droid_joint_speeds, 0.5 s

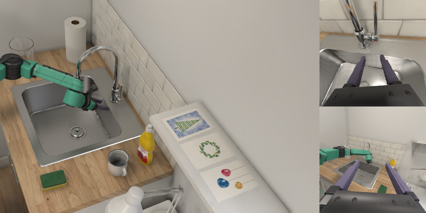R joints 25 40 0 144 -91 58 -6, 317 12 1279, 39 92 -7, 92 -38 4, 80. L joints 62 70 -65 71 -146 65 71, 534 574 968, 35 68 -65, 87 -50 -5, 44. Torso joints 805. Camera 1007 -629 2261, -12 71 -70, 95 29 13

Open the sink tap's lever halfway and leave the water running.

[0.00, 0.00, 0.00, 0.00, 0.00, 0.00, 0.00, 0.00, 0.29, -0.23, 0.09, -0.28, -0.32, 0.10, -0.18, 0.45, 0.000]
